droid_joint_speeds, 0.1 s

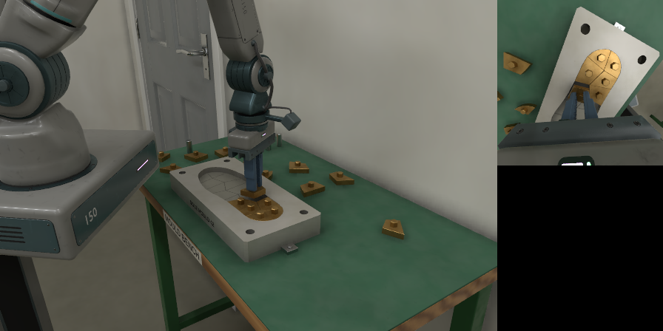R joints -14 35 17 131 -32 18 77, 387 178 854, 0 0 -100, -32 -95 0, 12. Torso joints 560. Base. Camera 531 -580 1231, -18 90 -40, 98 18 -4

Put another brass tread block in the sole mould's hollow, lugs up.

[-0.05, 0.06, -0.05, -0.02, -0.03, -0.05, 0.02, 1.00, 0.000, 0.000, 0.000, 0.00]
